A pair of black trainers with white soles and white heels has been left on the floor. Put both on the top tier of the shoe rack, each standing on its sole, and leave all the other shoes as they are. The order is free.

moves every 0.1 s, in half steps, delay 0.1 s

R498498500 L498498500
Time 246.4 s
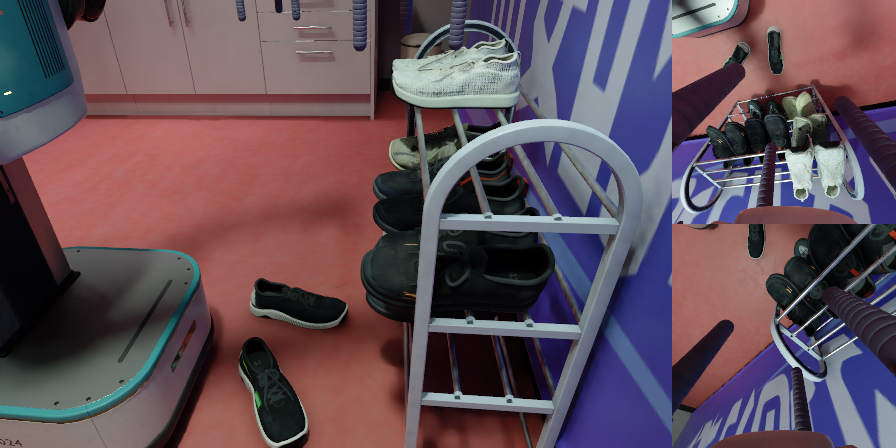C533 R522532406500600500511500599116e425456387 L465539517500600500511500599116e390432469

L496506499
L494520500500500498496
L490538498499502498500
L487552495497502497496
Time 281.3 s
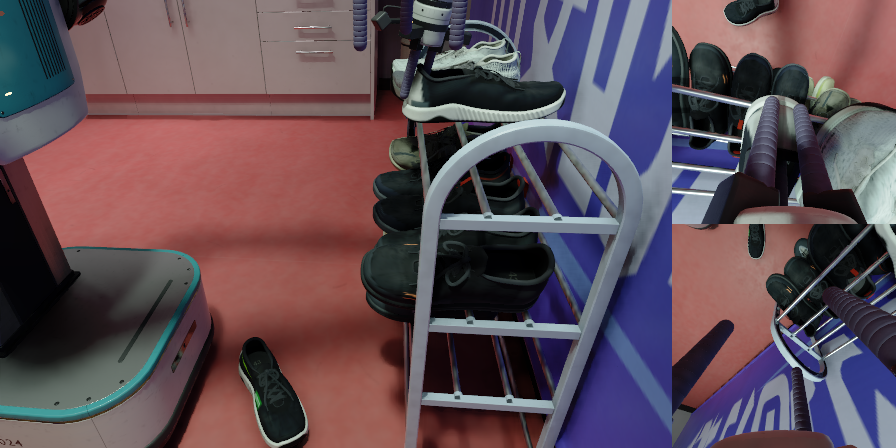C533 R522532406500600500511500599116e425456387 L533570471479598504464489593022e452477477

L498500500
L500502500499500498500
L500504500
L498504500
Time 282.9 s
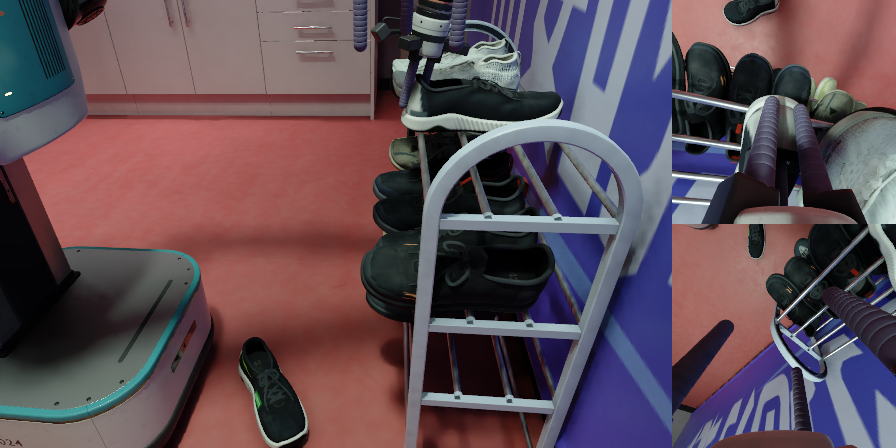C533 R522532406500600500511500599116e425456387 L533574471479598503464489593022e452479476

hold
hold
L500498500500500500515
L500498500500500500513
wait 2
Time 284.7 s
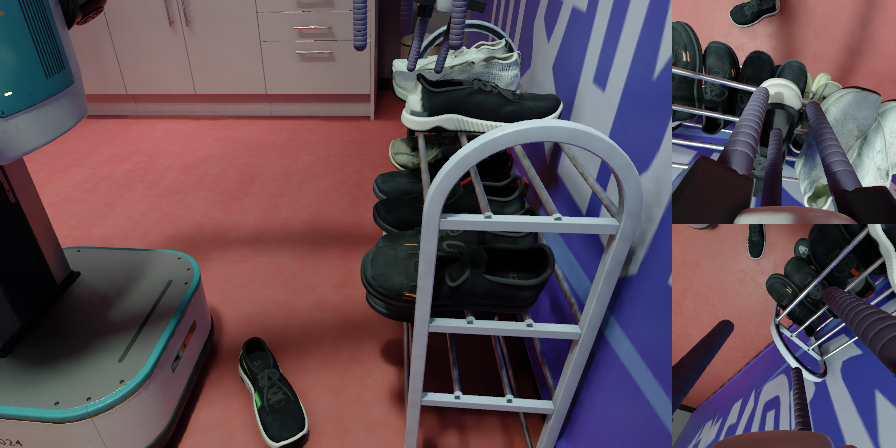C533 R522532406500600500511500599116e425456387 L537552470478598503464489593052e453478480

hold
L496502499500500500500
L496500499
hold
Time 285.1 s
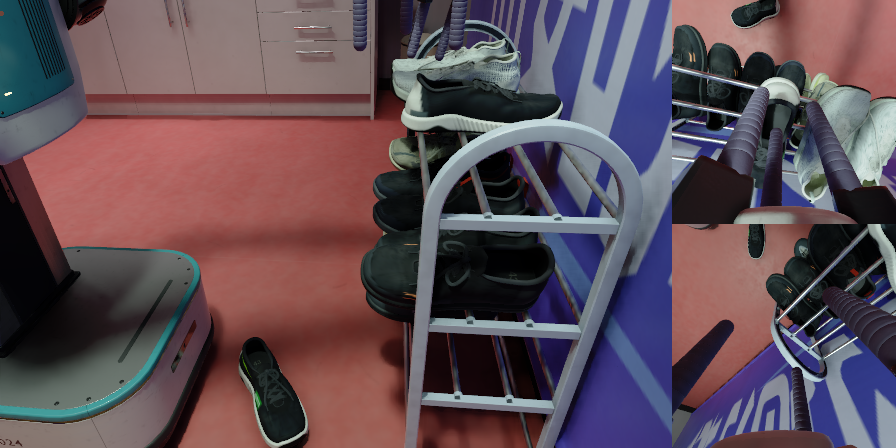C533 R522532406500600500511500599116e425456387 L537551470478598503464489593052e453478480

hold
hold
L494498500
hold
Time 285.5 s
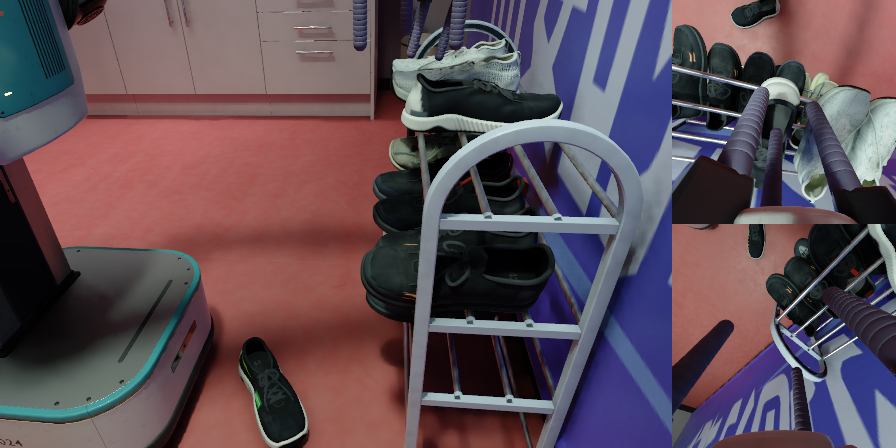C533 R522532406500600500511500599116e425456387 L537551470478598503464489593052e452478480

hold
L496500499
hold
hold
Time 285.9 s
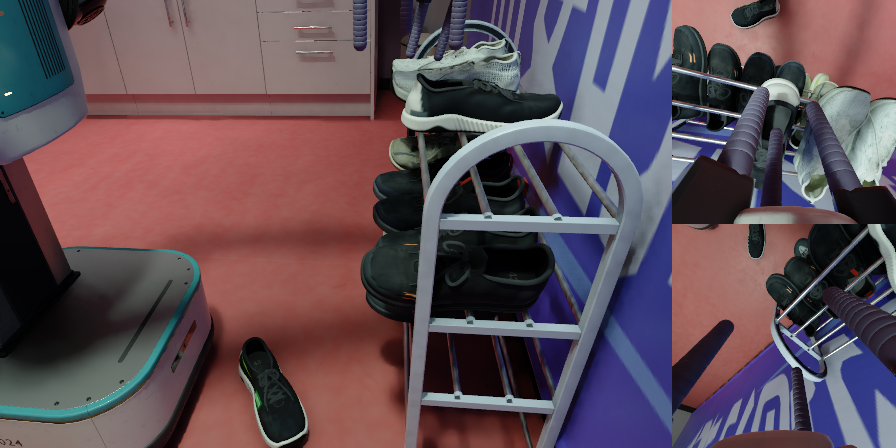C533 R522532406500600500511500599116e425456387 L536551470478598503464489593052e452478480

R497498497 L487496501
R493498494 L475496502500502500503
R490496491 L460492502499504498500
R491496487 L443492504499506498500
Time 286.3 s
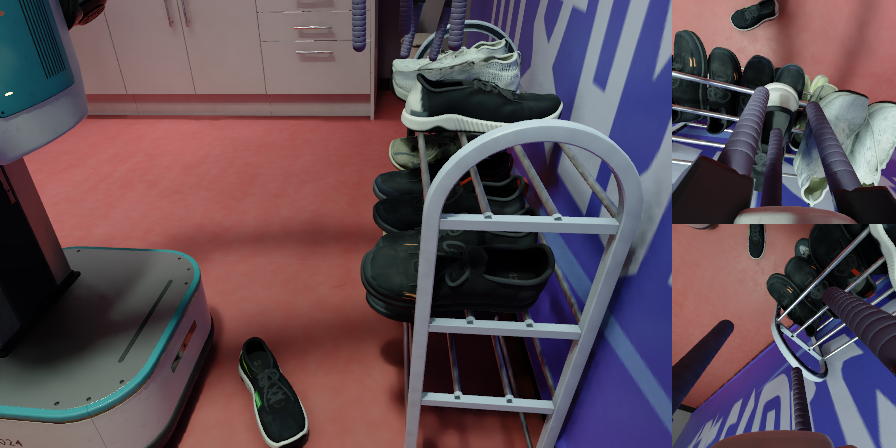C533 R521532404500600500511500599116e424455387 L530550470479598503466490594055e448470479

R489496485 L428492506500506498500
R487496484 L421496502500508500500
R488496482 L418498499500510500500e443446479
R488496482 L412504498500510500500
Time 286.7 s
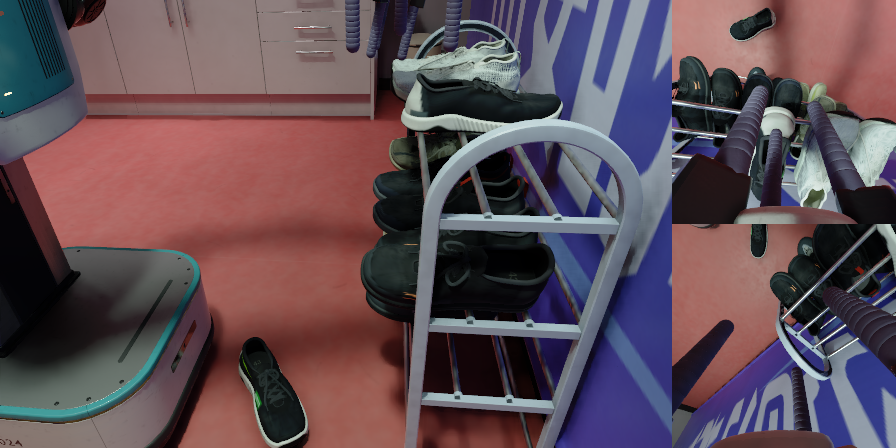C533 R519531401500600500511500599116e422453385 L515550471480598504472490595055e434454475

R487498480 L405510498500512500503
R487496478 L410526497500514502500
R485496478 L418544497501514502500e473476510
R487498478 L427560496501512502500e489486512
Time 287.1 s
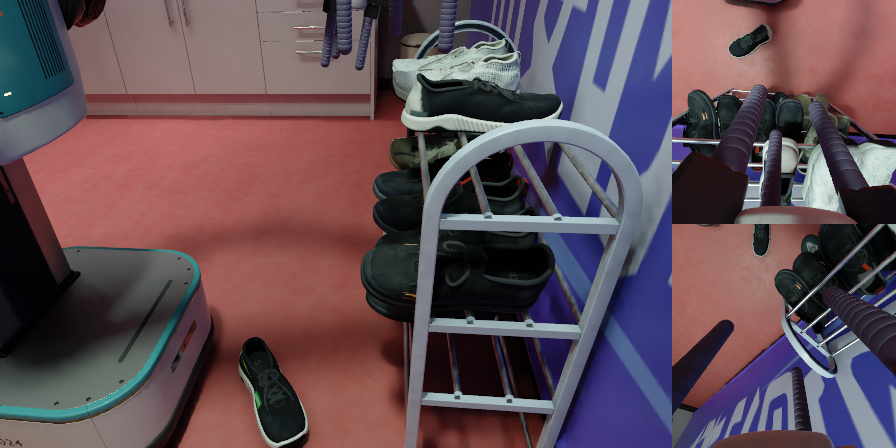C533 R516531397500600500511500599116e420450382 L496556470481598507481490598058e422445473

R485498478 L436570494500510502500
R485496478 L442576493500510502500
R485496478 L446578494500512502500
R485496480 L447582497502512500500e521516497
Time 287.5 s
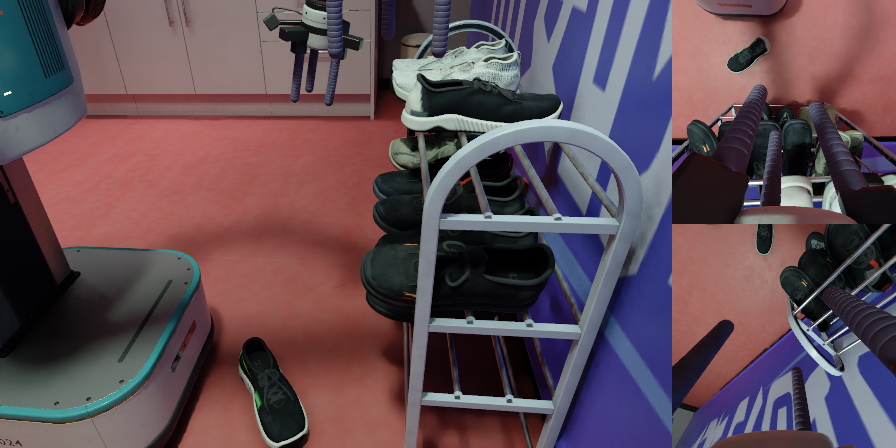C533 R514531392500600500511500599116e417447380 L483573469480598508490490599058e422445472

R484496481 L450582495502512500500e530520506
R484496481 L454582492500512500500
R485496480 L457584491500514500500
R485496480 L460584488500514500500
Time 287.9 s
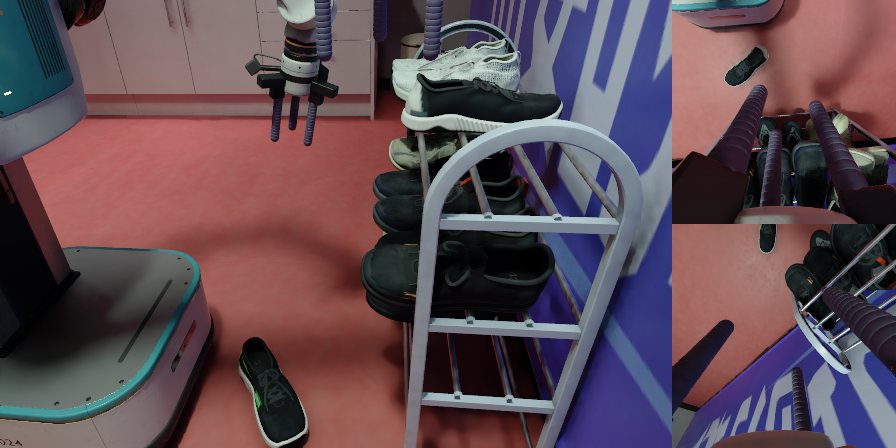C533 R510530387500600500511500599116e414445377 L472593467480597511500489599058e428450470

R485498480 L463584484500514500500
R485498478 L465584485500516500500e543550486
R485498478 L467584485502516500500e545554487
R487496480 L471584486502516500500
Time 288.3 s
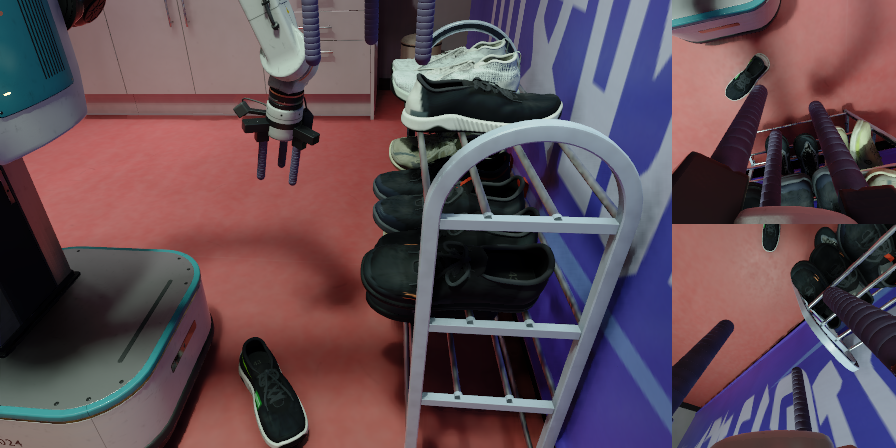C533 R508530382500600500511500599116e411443375 L465612464480597514512488599058e437461466

R485496480 L472586487500516500500e542564480
R485496480 L474588489500516500500e541570484
R487494480 L474588489500514500500e538574481
R487494478 L474590487500514500500e534578480
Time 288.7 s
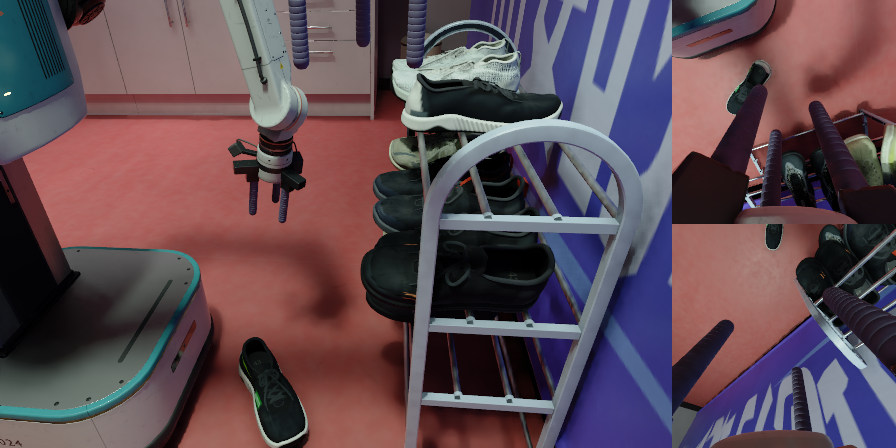C533 R505529377500600500511500599116e409441372 L458635461481597518525487596058e445476461

R485494480 L475590483500516500500e534584482
R484496481 L476592481502516500500e531588485
R484494481 L476592481502514499500e524588486
R485496480 L475592485500514498500e520594487
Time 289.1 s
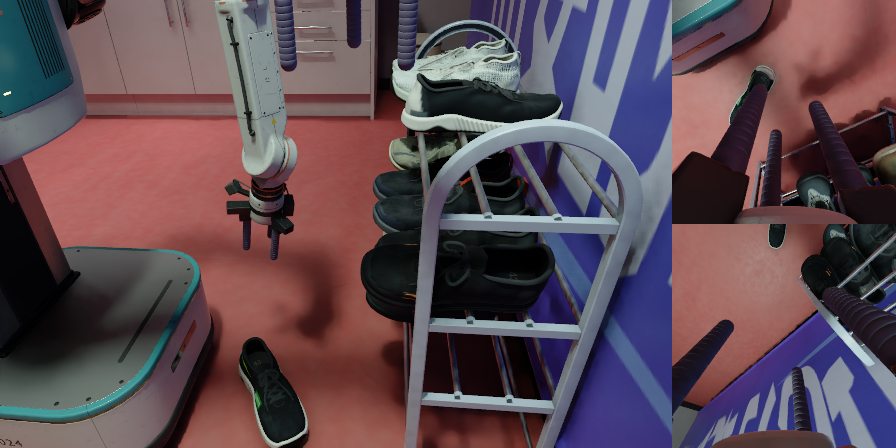C533 R502529373500600500511500599116e406440370 L453653457482596521535486593058e452495458

R487498480 L478590488500514500500e517592492
R488498482 L477586492500512500500e512590495
R487496484 L475584494500512498500e510590502
R484494481e501500494 L477586494500512498500e508594510
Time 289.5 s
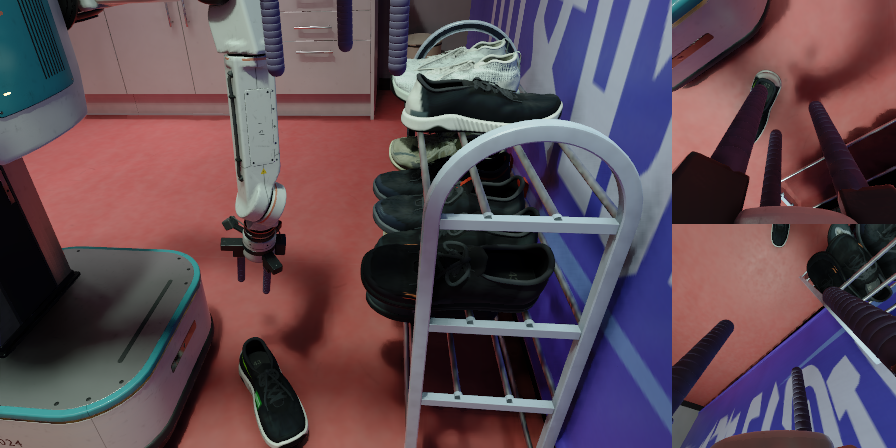C533 R499529369500600500511500599116e404438368 L448673455484596523544486589058e455515457

R484496481e495500488 L481590493500512500500e505600520
R486496482 L479592493500512500500e501604527
R486496482 L477590494500510498500e494604530
R486496482 L478580496500510498500e488594524
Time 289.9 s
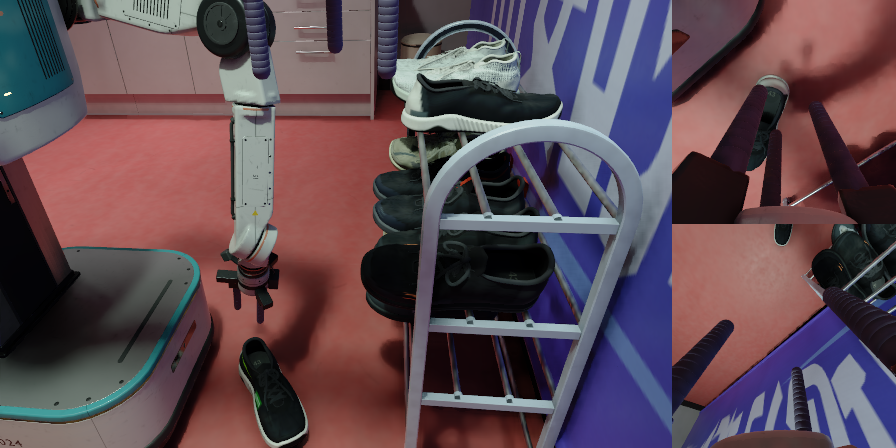C533 R496528364500600500511500599116e401437365 L443697453485596526552486584058e455538463

R489496485 L482568497499508498500e482576508
R492496490 L486550497499506498500e482554499
R494496492 L490534498
L496516499
